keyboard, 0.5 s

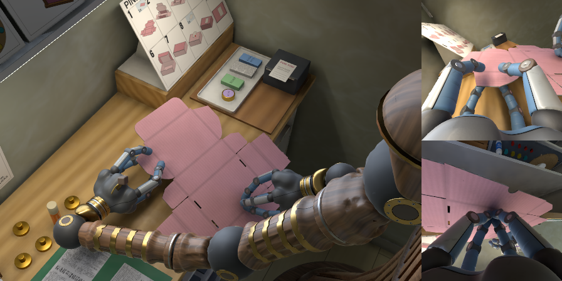R 148 1174 765, -75 64 17, -60 -54 -58, 0, tips 0 -8 180, 10 1 181, -1 10 181, -12 0 180. L -125 1083 823, 60 7 79, 76 -36 -54, 48, tips 0 34 179, 34 0 179, 0 -34 179, -34 0 179. Base. Camera 1983, 3 77 64, 100 -4 0

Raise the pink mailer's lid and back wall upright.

R> thumb 0 3 -2 index -4 0 -3 middle 0 -4 -3 ring 4 1 -3 L> x19 thumb 0 -7 0 index -6 0 0 middle 0 6 0 ring 6 0 0
